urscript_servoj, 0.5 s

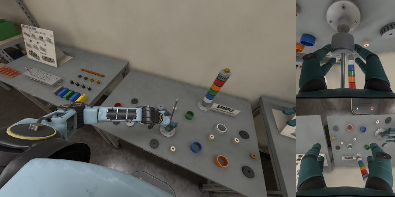R joints -18 122 33 107 122 -92 -59, 415 -325 448, 0 0 -100, 0 100 0, 112, tips 19 -66 131, 19 66 131, -19 66 131, -19 -66 131. L joints 34 41 -70 111 25 -48 -59, 462 37 114, 50 -44 -75, 67 74 1, 48, tips 18 25 136, 19 -39 133, -19 -33 131, -19 33 131. Torso joints 756. Base. Camera 123 30 710, 57 26 -78, 41 -91 0
servoj([-0.3096, 2.1241, 0.5704, 1.8659, 2.1309, -1.5978, -1.0236]) # right
rq_move(0) # right
set_thumb([0.019, -0.066, 0.131]) # right
set_index([0.019, 0.066, 0.131]) # right
set_middle([-0.019, 0.066, 0.131]) # right
set_ring([-0.019, -0.066, 0.131]) # right
servoj([0.5896, 0.7223, -1.2283, 1.9430, 0.4310, -0.8353, -1.0360]) # left
rq_move(145) # left
set_thumb([0.018, 0.025, 0.136]) # left
set_index([0.019, -0.039, 0.133]) # left
set_middle([-0.019, -0.033, 0.131]) # left
set_ring([-0.019, 0.033, 0.131]) # left
set_torso([0.756])
set_base([0.000, 0.000, 0.0000])

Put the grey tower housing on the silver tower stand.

servoj([0.5591, 0.6978, -1.2440, 1.8688, 0.3916, -0.7723, -1.0370]) # left
rq_move(179) # left
set_thumb([0.018, 0.015, 0.134]) # left
set_index([0.019, -0.024, 0.132]) # left
set_middle([-0.019, -0.032, 0.131]) # left
set_ring([-0.019, 0.032, 0.131]) # left
set_base([0.000, 0.000, -0.0001])
